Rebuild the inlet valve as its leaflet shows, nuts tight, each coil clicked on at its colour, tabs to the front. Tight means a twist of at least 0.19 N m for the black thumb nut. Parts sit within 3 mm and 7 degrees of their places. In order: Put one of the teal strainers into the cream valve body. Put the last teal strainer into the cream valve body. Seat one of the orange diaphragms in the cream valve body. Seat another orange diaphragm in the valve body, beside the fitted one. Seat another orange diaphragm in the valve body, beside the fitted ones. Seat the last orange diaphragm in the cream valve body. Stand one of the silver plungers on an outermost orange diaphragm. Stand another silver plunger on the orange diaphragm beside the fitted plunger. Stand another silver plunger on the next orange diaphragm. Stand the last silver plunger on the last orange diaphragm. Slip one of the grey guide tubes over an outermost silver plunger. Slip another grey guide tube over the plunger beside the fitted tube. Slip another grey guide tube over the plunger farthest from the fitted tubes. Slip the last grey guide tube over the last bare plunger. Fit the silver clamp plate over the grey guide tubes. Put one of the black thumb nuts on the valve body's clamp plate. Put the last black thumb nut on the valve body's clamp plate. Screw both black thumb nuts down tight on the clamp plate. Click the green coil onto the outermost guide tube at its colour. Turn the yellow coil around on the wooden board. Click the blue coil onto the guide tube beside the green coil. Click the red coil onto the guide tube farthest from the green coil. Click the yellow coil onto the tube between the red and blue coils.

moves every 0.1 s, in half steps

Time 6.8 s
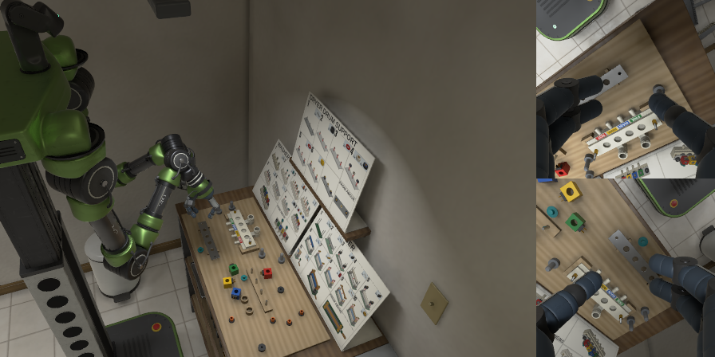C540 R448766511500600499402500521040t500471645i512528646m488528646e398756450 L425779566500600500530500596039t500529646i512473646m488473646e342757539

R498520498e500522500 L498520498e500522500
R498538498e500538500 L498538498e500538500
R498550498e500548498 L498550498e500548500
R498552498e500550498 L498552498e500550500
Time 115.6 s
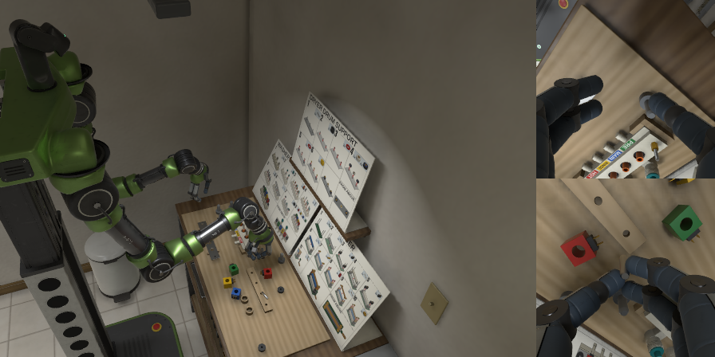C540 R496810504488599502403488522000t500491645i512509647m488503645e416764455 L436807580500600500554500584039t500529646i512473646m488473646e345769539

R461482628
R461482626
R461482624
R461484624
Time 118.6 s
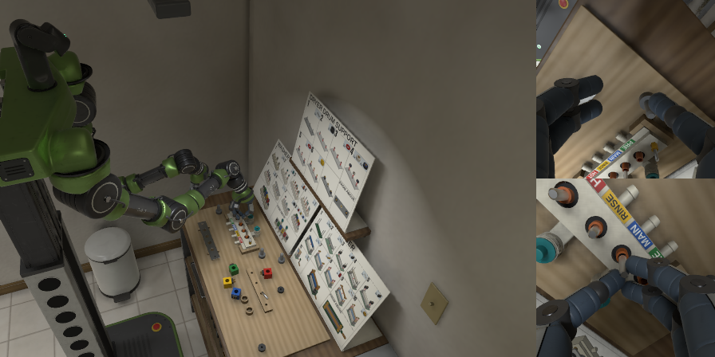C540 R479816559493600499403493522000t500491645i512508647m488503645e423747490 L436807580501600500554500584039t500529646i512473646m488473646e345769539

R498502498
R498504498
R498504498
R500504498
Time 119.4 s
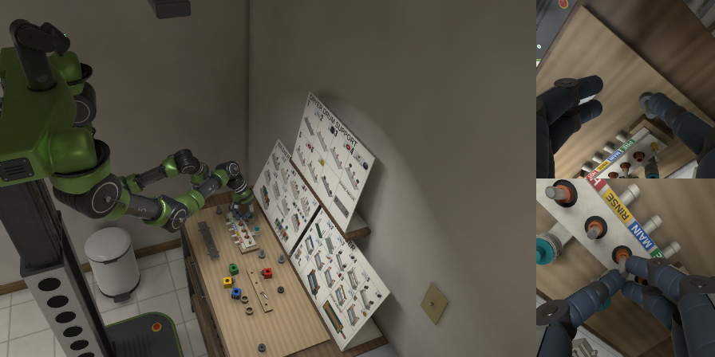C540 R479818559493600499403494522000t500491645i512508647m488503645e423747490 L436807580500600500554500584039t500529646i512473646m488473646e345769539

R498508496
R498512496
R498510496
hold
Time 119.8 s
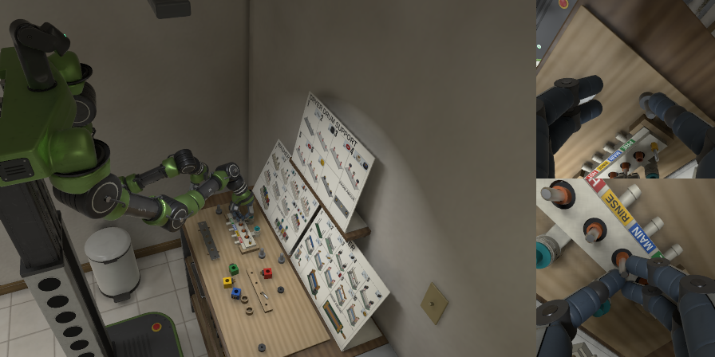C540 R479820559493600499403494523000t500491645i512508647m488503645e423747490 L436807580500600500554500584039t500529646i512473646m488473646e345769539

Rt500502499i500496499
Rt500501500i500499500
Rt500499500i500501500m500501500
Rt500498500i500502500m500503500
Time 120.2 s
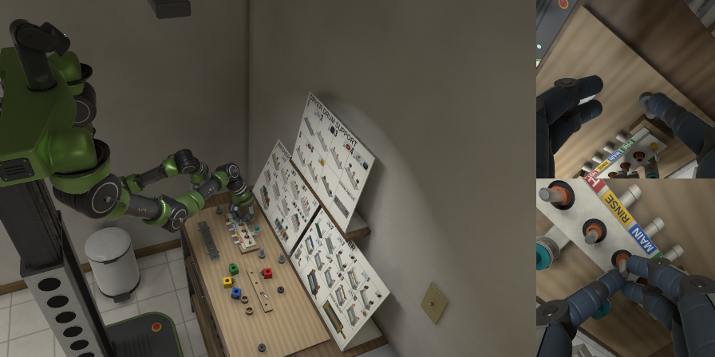C540 R479820559493600499403494522000t500490646i512510648m488503645e423747490 L436807580500600500554500584039t500529646i512473646m488473646e345769539

Rt500496500i500503499m500504500
Rt500495500i500504499m500505500
Rt500494500i500506500m500510501
Rt500496500i500505500
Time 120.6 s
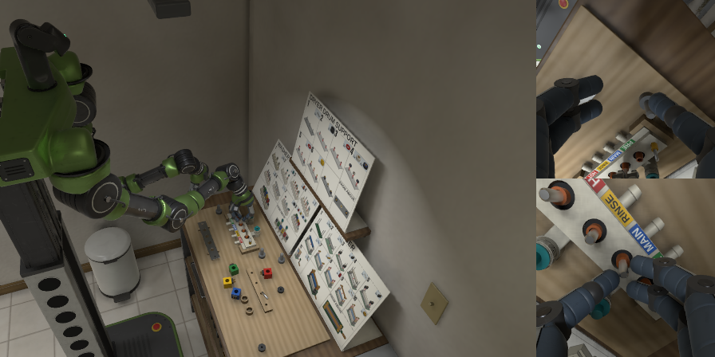C540 R479820559493600499403494522009t500485646i512514647m488509646e423747490 L436807580500600500554500584039t500529646i512473646m488473646e345769539

Ri500503500m500507501
hold
R500496498
R498488498
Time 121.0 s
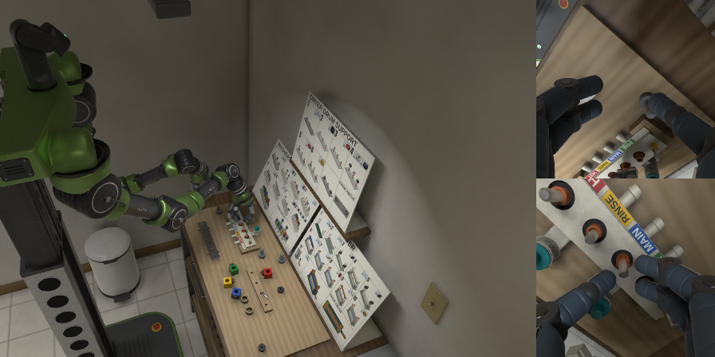C540 R479820559493600499403494522016t500483646i512516647m488515646e423747490 L436807580500600500554500584039t500529646i512473646m488473646e345769539

R498476496
R498462492
R502454486500500498500
R506456470500500496500
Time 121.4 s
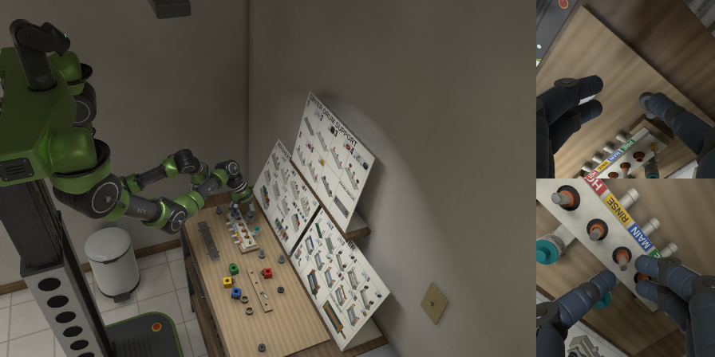C540 R479815558493600499403494522016t500483646i512516647m488516647e422749489 L436807580500600500554500584039t500529646i512473646m488473646e345769539

R511466450500500494500
R513478430500500492500
R515484422502500492500
R513490432502500494500
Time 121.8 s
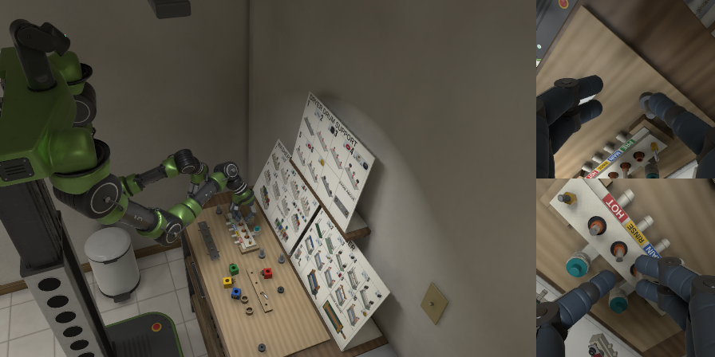C540 R482810548498600499403498522016t500483646i512516647m488516647e419755480 L436807580500600499554500584039t500529646i512473646m488473646e345769539

R509494450500500496500
R504498472
R500500488500500498500
R500498496
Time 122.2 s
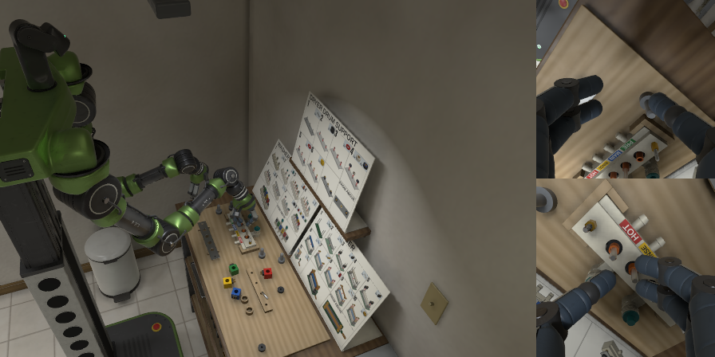C540 R483809542500600500403500522016t500483646i512516647m488516647e417758475 L436807580500600500554500584039t500529646i512473646m488473646e345769539

hold
hold
Rm500501500
Rt500492503i500508503m500509503
Rt500474505i500526505m500526505
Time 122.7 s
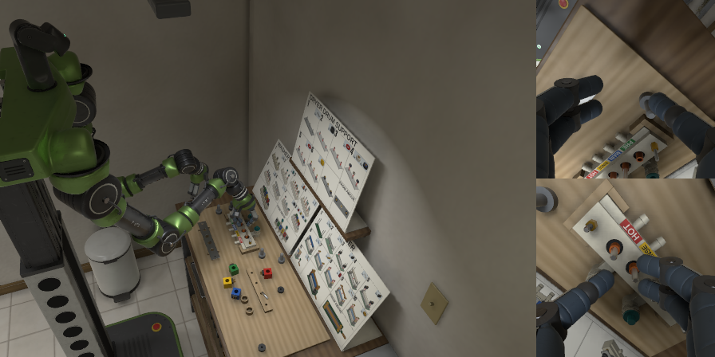C540 R483809542500600500403500522025t500479647i512521649m488521648e417758475 L436807580500600500554500584039t500529646i512473646m488473646e345769539

Rt500458503i500543502m500541503
Rt500452497i500544498m500548497
Rt500466495i500533495m500535495
Ri500519495
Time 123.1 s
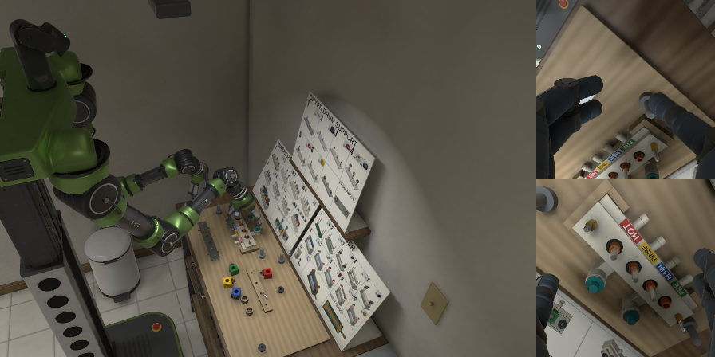C540 R483809542500600500403500522123t500429647i512568648m488570648e417758475 L436807580500600500554500584039t500529646i512473646m488473646e345769539

hold
Rt500498499i500504499
Rt500503500i500496500m500497500
R500498492500510500500t500511500i500488500m500489500
R502496486500524500500t500511500m500489500
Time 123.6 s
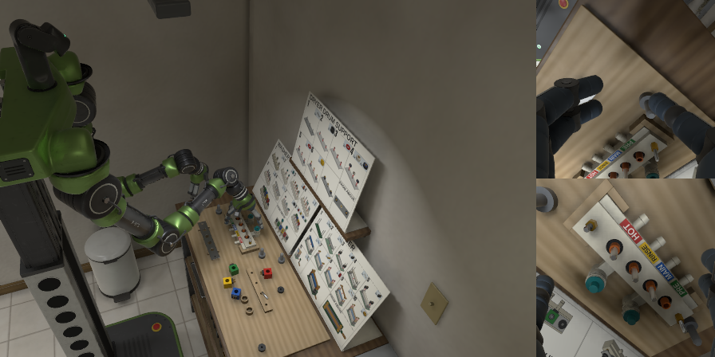C540 R483809542500600500403500524121t500430646i512568647m488569647e417758475 L436807580500600500554500584039t500529646i512473646m488473646e345769539

R504492476500548500500t500510499i500490499m500490499
R506488466500570500500t500510499i500489499m500490499
R509486456502588498500t500511500i500488500m500489500
R511488448508596496500t500511500i500487500m500488500
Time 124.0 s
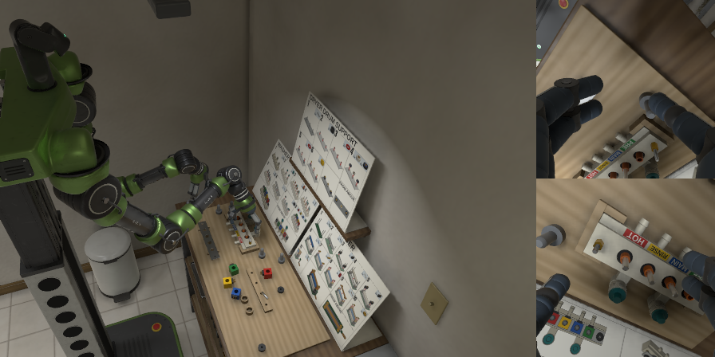C540 R484808537500600501418500558093t500444646i512553646m488555647e420757476 L436807580500600500554500584039t500529646i512473646m488473646e345769539

R513490442524596490500t500512499i500487496m500488499
R513494438538590482500t500511495i500488491m500489494
R511498438548586479500t500512489i500486485m500488488
R511500440554582479500t500513485i500489488m500488485
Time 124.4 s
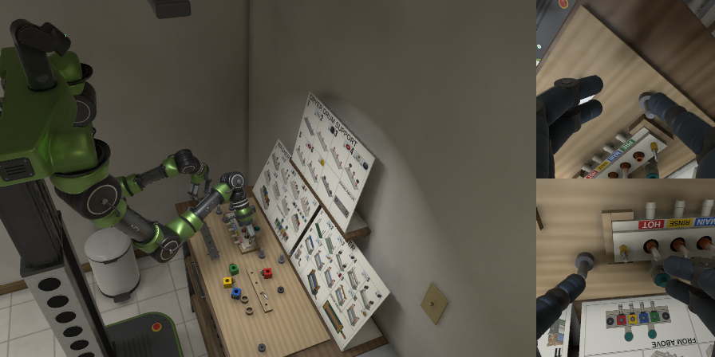C540 R487807527514598518461489592061t500459641i512536638m488539641e417761468 L436807580500600499554500584039t500529646i512473646m488473646e345769539

R513500446554582485500t500511489i500489493m500489490
R513500452554582493500t500511494i500490498m500489495
R512500458550582501500t500510498i500488500m500490499
R508502462548582507500t500512499i500495499m500489499
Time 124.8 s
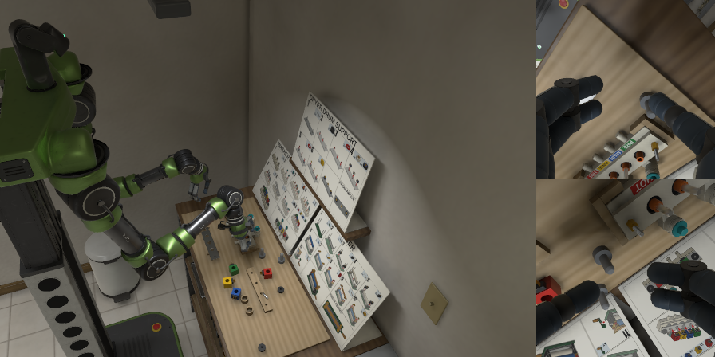C540 R490806519534587536508459591034t500473630i512523631m488525631e411765456 L436807580501600500554500584039t500529646i512473646m488473646e345769539

R506504464544582511500t500506500i500495500m500495500
R506504464542582514500t500505500m500495500
R508504466540580516500t500501499i500497499m500499499
R508502468538580520500t500502500i500498500m500498500
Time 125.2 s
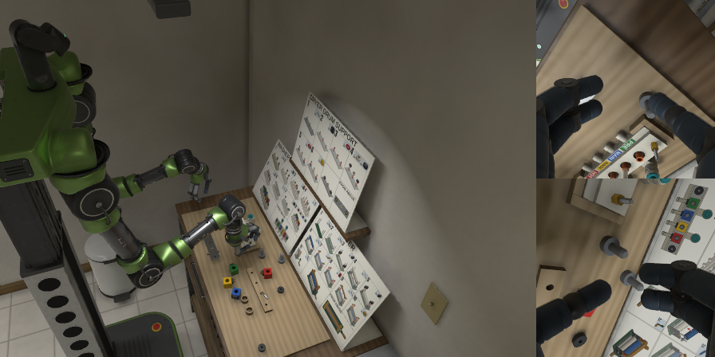C540 R492807513546580538551441562021t500481629i512518631m488518631e408767450 L436807580500600500554500584039t500529646i512473646m488473646e345769539

R506504472534580524500i500499500
R506504472532580528500
R506504472528580532500
R508504470526582536500
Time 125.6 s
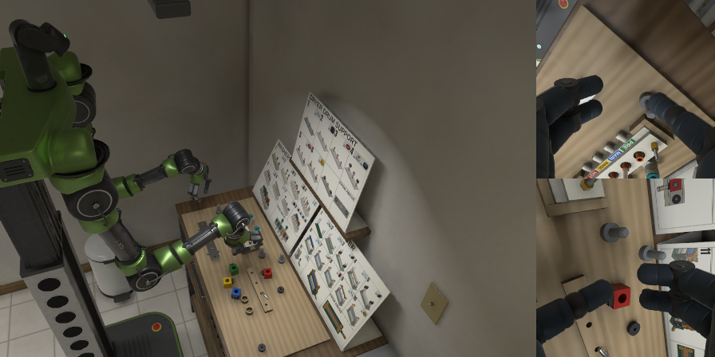C540 R493808509550581531578442523019t500482630i512517631m488518631e408767448 L436807580500600500554500584039t500529646i512473646m488473646e345769539

R510504468524582540500
R510506464521582544500
R512506462515582548500
R512508458511582552500
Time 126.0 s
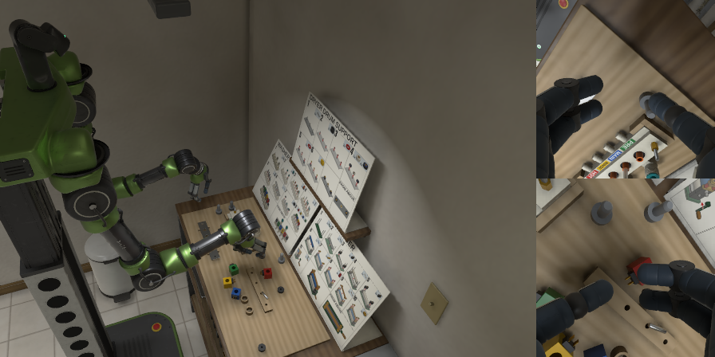C540 R496809502539590517589468466019t500482630i512517631m488517631e413766448 L436807580500600500554500584039t500529646i512473646m488473646e345769539

R517510454503584554500
R519514448499584556500
R521516446495588552500
R521518444495592544500
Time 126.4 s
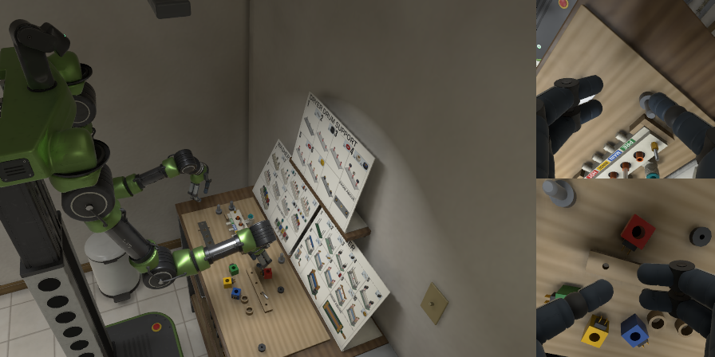C540 R499812493513599504565495425019t500482630i512517631m488517631e422764449 L436807580500600500554500584039t500529646i512473646m488473646e345769539

R519520446498598528500
R515520448500602514500
R513522450500604504500
R511522452500604500500
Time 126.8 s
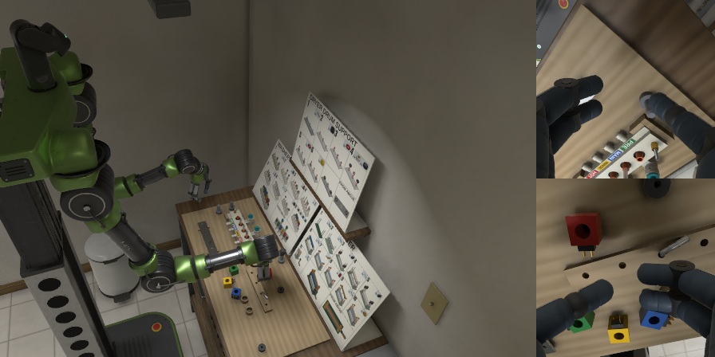C540 R502816484500600500510500401019t500482630i512517631m488517631e420765445 L436807580500600500554500584039t500529646i512473646m488473646e345769539

R511524452500604500500
R511526452500604498500
R513530454500600498500
R513530456498590498500
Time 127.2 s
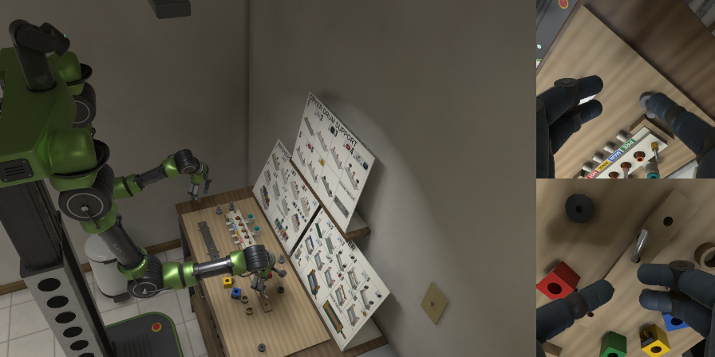C540 R504821475499600501449500414019t500482630i512517631m488517631e411767442 L436807580500600500554500584039t500529646i512473646m488473646e345769539

R508524466498570498500
R504518478498548498500
R502510490
R500504496498510498500
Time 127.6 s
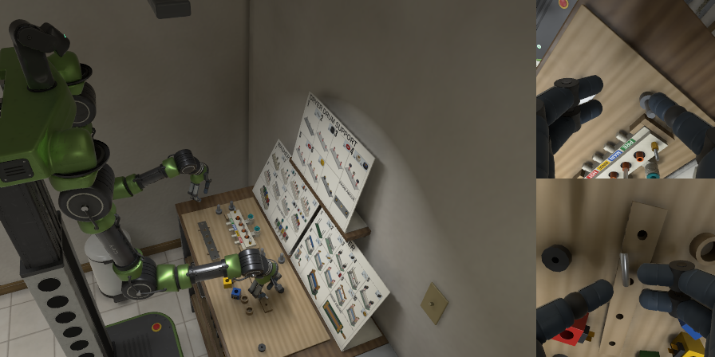C540 R506825471499600501423500436019t500482630i512517631m488517631e408768441 L436807580500600500554500584039t500529646i512473646m488473646e345769539

hold
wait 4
R498498500
hold
hold
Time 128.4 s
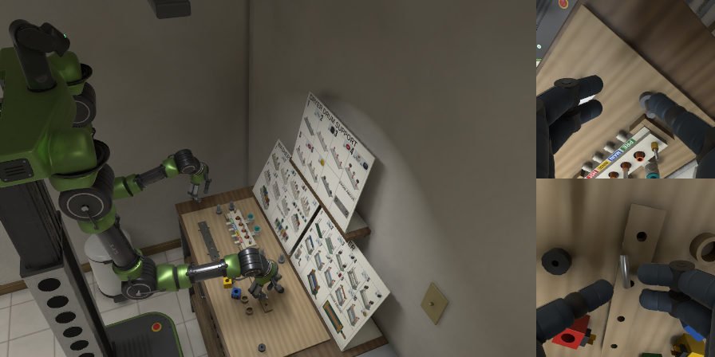C540 R506825471500600500422500437019t500482630i512517631m488517631e407768441 L436807580500600500554500584039t500529646i512473646m488473646e345769539

R496508502t500505500i500495500m500495500
R494518504
R492526504t500501500i500499500m500499500
R494526502t500502499i500498499m500498499
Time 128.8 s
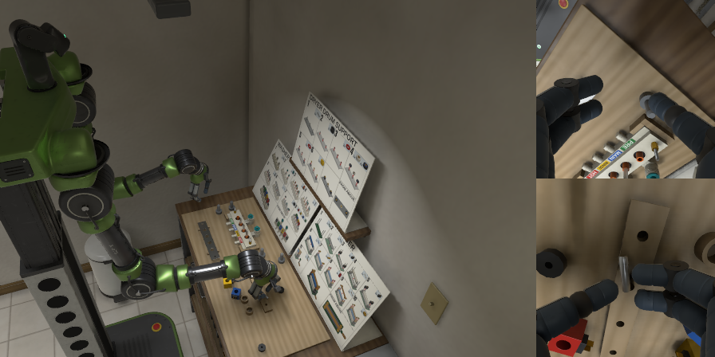C540 R505828471500600500422500437012t500485630i512514631m488514631e407768441 L436807580500600500554500584039t500529646i512473646m488473646e345769539

R496518502t500501500i500499500m500499500
R498508500502500498500t500503499i500498500m500498500
Ri500499500m500499500
Rt500500501m500499500
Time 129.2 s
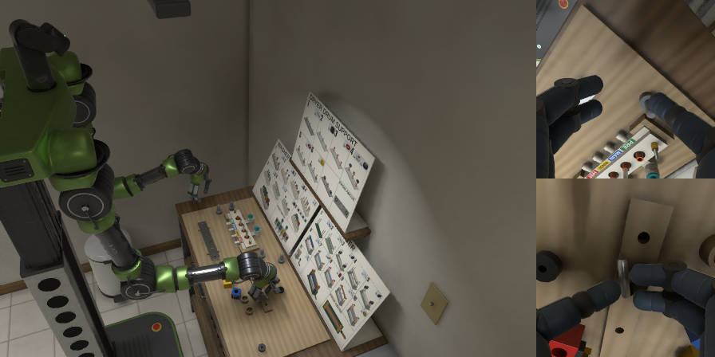C540 R505830471500600500422501437008t500488629i512512630m488512630e407768441 L436807580500600500554500584039t500529646i512473646m488473646e345769539

R498498500500500500500
Rt500499500
R500502500
R500504500500500502500
R500506500
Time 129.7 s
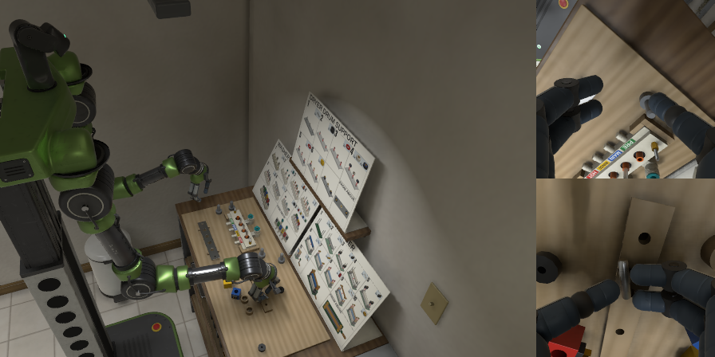C540 R505831472500600500422500437008t500487629i512512630m488512630e407768441 L436807580500600500554500584039t500529646i512473646m488473646e345769539

R500506500
hold
Rt500504500i500496500m500496500
Ri500495500m500495500
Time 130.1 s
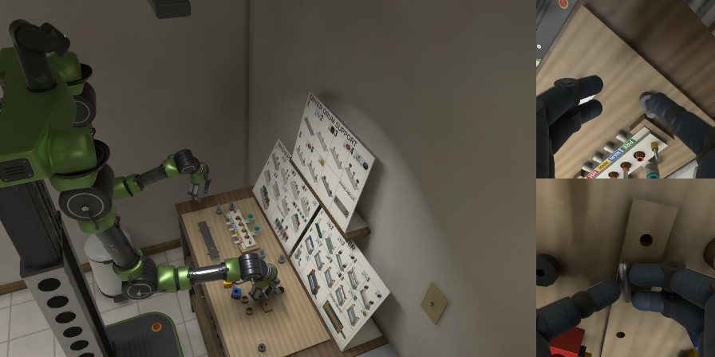C540 R505831472499600500422500437005t500489629i512511630m488510631e408768442 L436807580500600500554500584039t500529646i512473646m488473646e345769539

Rt500504500m500495500
Rt500504500i500495500m500495500
Rt500502499i500499499m500498499
R498500500t500503498i500498498m500498498
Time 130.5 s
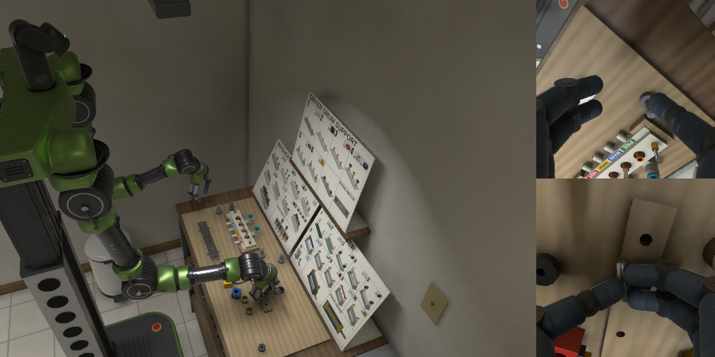C540 R505831472499600500422500437000t500491630i512508631m488508631e408768442 L436807580500600500554500584039t500529646i512473646m488473646e345769539

Rt500504498i500496498m500496498
Rm500496498
hold
hold
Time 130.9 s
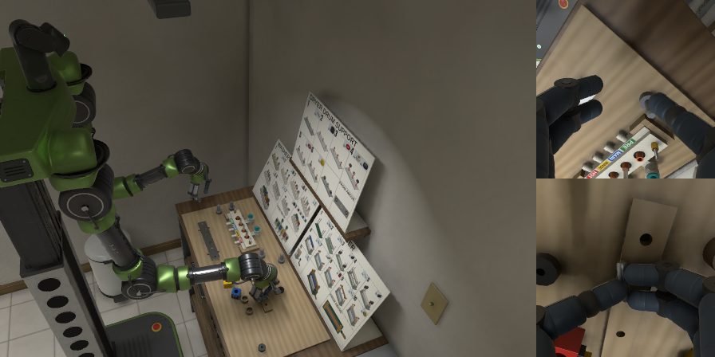C540 R505831472499600500422500437000t500492629i512508631m488508631e408768442 L436807580500600500554500584039t500529646i512473646m488473646e346769539

R498498500
R498496500
hold
R498494498
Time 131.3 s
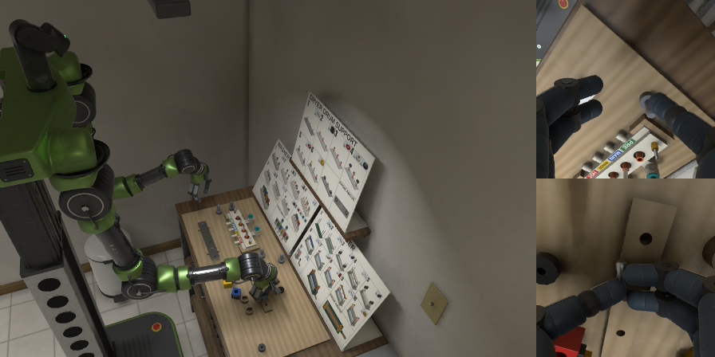C540 R505831472499600500422500437000t500492629i512508631m488508631e408768442 L436807580500600500554500584039t500529646i512473646m488473646e346769539

R498492498t500504498i500495497m500495497
R498490498
R498488500t500506497m500494497
R498484500
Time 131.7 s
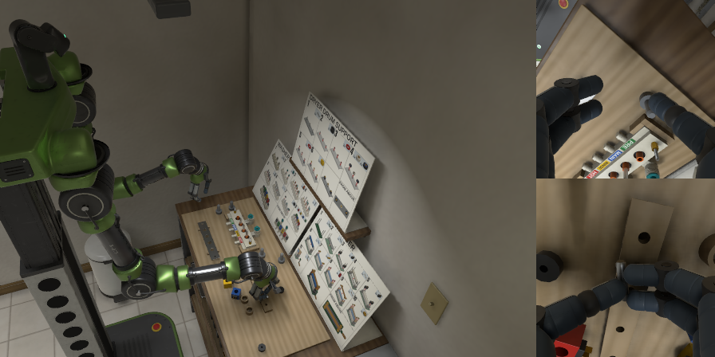C540 R505829472499600500422500437000t500492629i512507631m488507631e407768441 L436807580500600500554500584039t500529646i512473646m488473646e345769539

R498480500t500507496i500494496m500493496
R498480500
R498480500
R498484500t500508495i500493495m500492495
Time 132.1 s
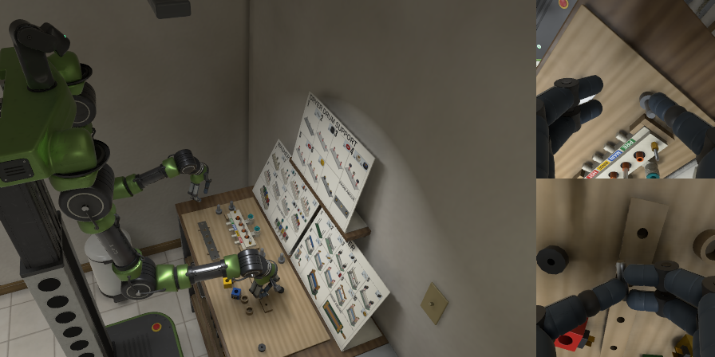C540 R505826472499600500422500437000t500492629i512507631m488507631e407768441 L436807580500600500554500584039t500529646i512473646m488473646e345769539

R500488500
R500492500t500509494i500492495
hold
R498498500t500510493i500491494m500491494
hold
Rt500511492i500490494m500490493
R498498500
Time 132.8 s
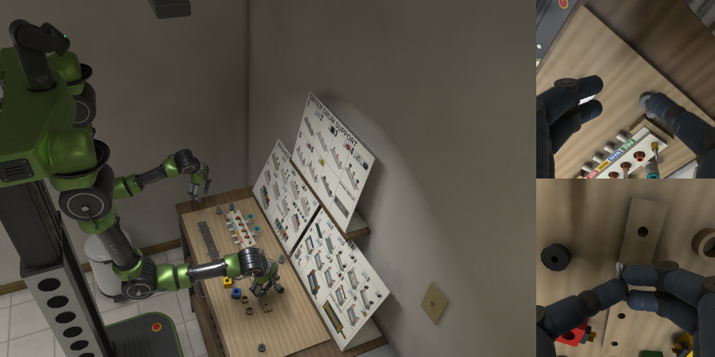C540 R505825472499600500422500437000t500492629i512507631m488507631e407768441 L436807580500600500554500584039t500529646i512473646m488473646e345769539

R496492500
R490484502500498500500t500513491i500489493m500489493
R476480506500496500500
R460480514500492500500
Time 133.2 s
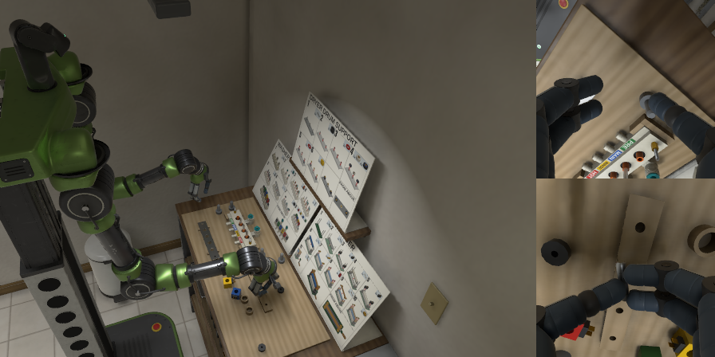C540 R504823472499600500423500436000t500492629i512507631m488507631e406768441 L436807580500600500554500584039t500529646i512473646m488473646e345769539

R442484519500488500500
R432488525500484500500
R426494527500484500500
R424498529500482500500
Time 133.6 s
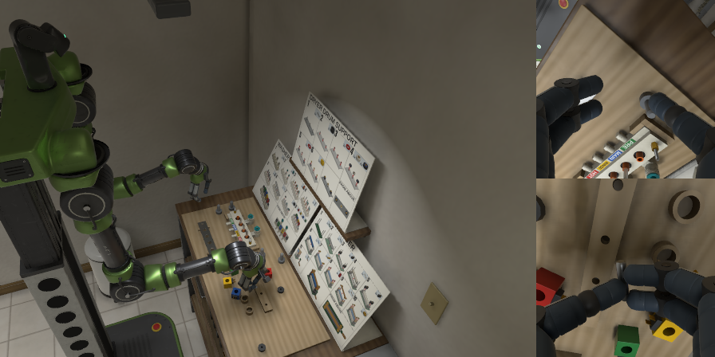C540 R493821476500600500428500430000t500492629i512507631m488507631e398769440 L436807580500600500554500584039t500529646i512473646m488473646e345769539

R422500529500482500500
R422502529500482500500
R422502529500484500500
R424504529500484500500
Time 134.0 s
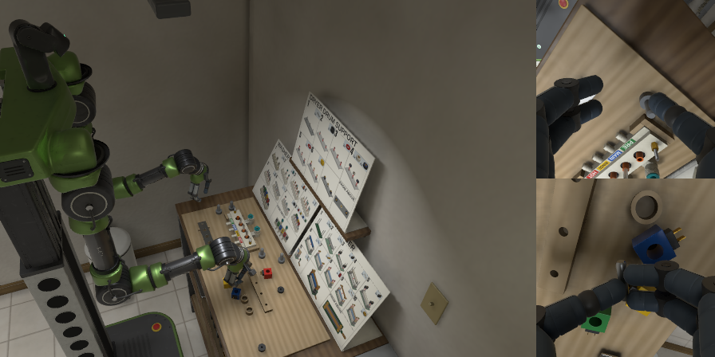C540 R479821481500600499436500423000t500492629i512507631m488507631e388769436 L436807580500600500554500584039t500529646i512473646m488473646e346769539

R430506527502484500500
R438508523502486500500
R454510517
R472508510500494500500
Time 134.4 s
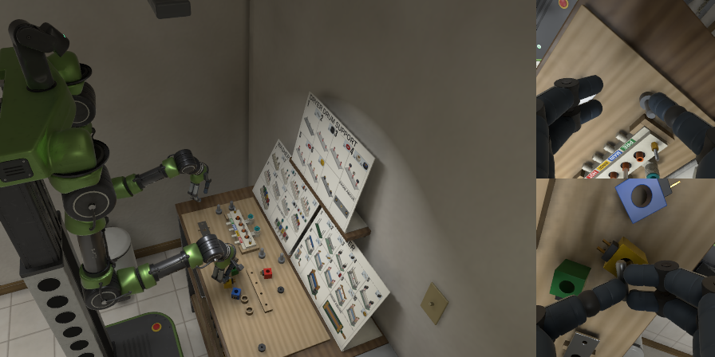C540 R468823486500600500443500418000t500492629i512507631m488507631e381768432 L436807580500600500554500584039t500529646i512473646m488473646e346769539

R486506504
hold
hold
hold
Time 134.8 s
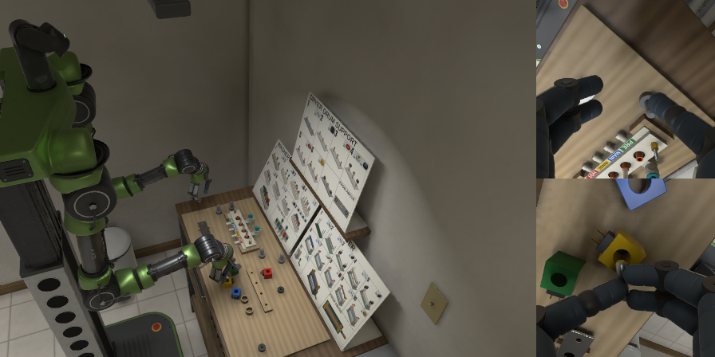C540 R467824486500600500444500417000t500492629i512507631m488507631e380768432 L436807580500600500554500584039t500529646i512473646m488473646e346769539

R500504498502500502500
R500508498
R502512498
R500510498
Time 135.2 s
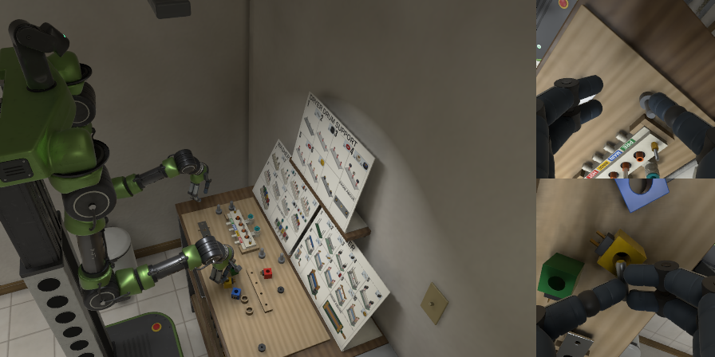C540 R467825486499600500444500417000t500492629i512507631m488507631e380768432 L436807580500600500554500584039t500529646i512473646m488473646e346769539

R500510500
R498508500
R498506500
R498504498
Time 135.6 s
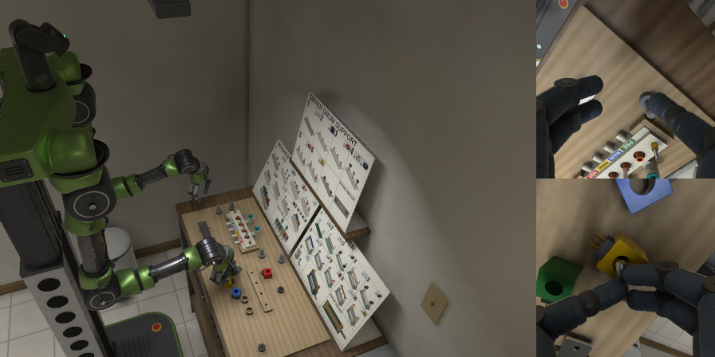C540 R467827486499600500444500417000t500492629i512507631m488507631e381768432 L436807580500600500554500584039t500529646i512473646m488473646e346769539

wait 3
R500500500t500509494i500492495m500491495
Rt500503498i500497498m500497498
Rt500499500i500501500m500501500
Rt500498500i500502500m500502500
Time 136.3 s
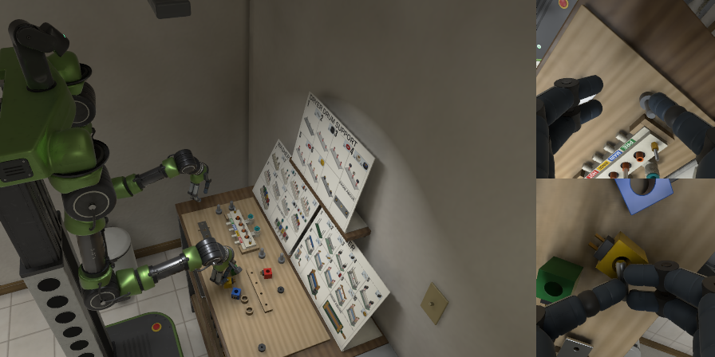C540 R467827486499600501444500417000t500491629i512508631m488508631e381768432 L436807580500600500554500584039t500529646i512473646m488473646e346769539

Rt500497500i500503500m500503500
hold
Rt500498500
Ri500501500m500501500
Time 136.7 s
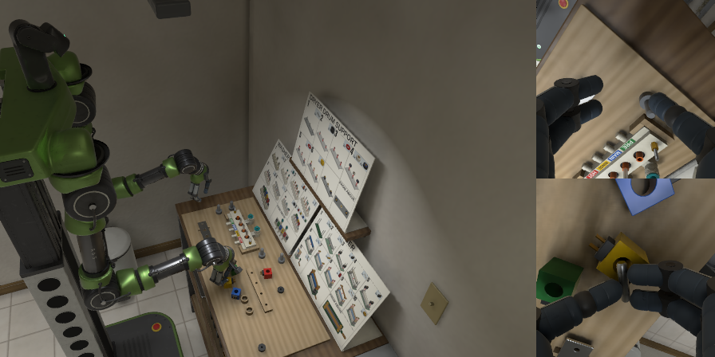C540 R467827486499600500444500417005t500489629i512510631m488510631e381768432 L436807580500600500554500584039t500529646i512473646m488473646e346769539

Rt500498500i500503500m500503500
Ri500502500
Rt500497501i500504500m500504500
hold
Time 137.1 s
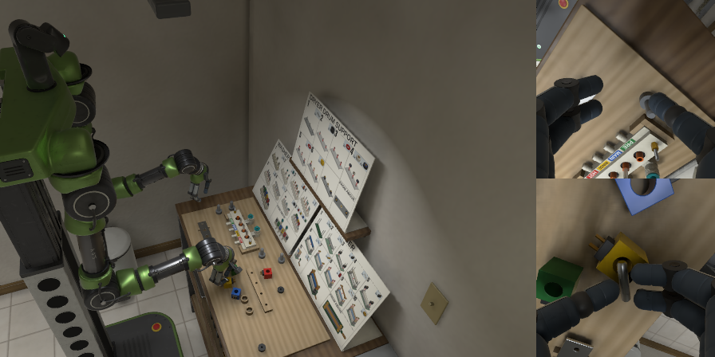C540 R467827486499600500444500417011t500486630i512513631m488514631e381768432 L436807580500600500554500584039t500529646i512473646m488473646e346769539

Rt500498500
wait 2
R498496498
R498492498
R498486498
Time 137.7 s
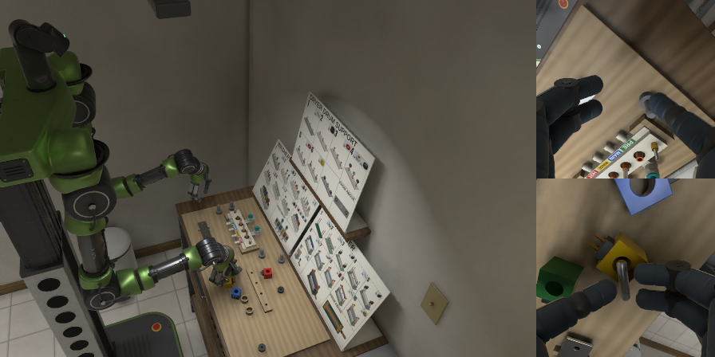C540 R467826486499600501444500417013t500485629i512515631m488515631e381768432 L436807580500600500554500584039t500529646i512473646m488473646e346769539

R498480500
R498476500
R498474500
R498476498
